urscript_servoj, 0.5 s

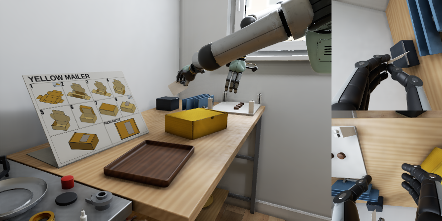R joints 114 23 -114 114 -69 2 68, 512 -89 1012, 22 -1 -98, -35 93 -9, 66, tips 0 -43 145, 23 40 146, 0 41 146, -23 41 147. L joints 66 13 -71 68 -17 -37 75, 832 -53 1035, 84 -32 -45, -41 17 -89, 0, tips 0 9 144, 23 -2 145, 0 -5 147, -23 -2 146. Torso joints 774. Base. Camera -100 1015 1138, 69 -69 -20, -71 -71 -1
servoj([1.9883, 0.3966, -1.9936, 1.9914, -1.1964, 0.0276, 1.1865]) # right
rq_move(122) # right
set_thumb([0.000, -0.043, 0.145]) # right
set_index([0.023, 0.040, 0.146]) # right
set_middle([0.000, 0.041, 0.146]) # right
set_ring([-0.023, 0.041, 0.147]) # right
servoj([1.1602, 0.2247, -1.2468, 1.1787, -0.2962, -0.6544, 1.3110]) # left
rq_move(255) # left
set_thumb([0.000, 0.009, 0.144]) # left
set_index([0.023, -0.002, 0.145]) # left
set_middle([0.000, -0.005, 0.147]) # left
set_ring([-0.023, -0.002, 0.146]) # left
set_torso([0.774])
set_base([0.000, 0.000, 0.0000])

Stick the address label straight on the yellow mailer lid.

servoj([1.9902, 0.3819, -1.9890, 1.9920, -1.2022, 0.0290, 1.2009]) # right
rq_move(121) # right
set_thumb([0.000, -0.043, 0.144]) # right
set_index([0.023, 0.041, 0.146]) # right
servoj([1.1565, 0.2403, -1.2433, 1.1993, -0.2970, -0.6557, 1.3144]) # left
set_thumb([0.000, 0.003, 0.141]) # left
set_index([0.023, -0.001, 0.145]) # left
set_middle([0.000, 0.002, 0.144]) # left
set_base([-0.006, 0.018, 0.0022])
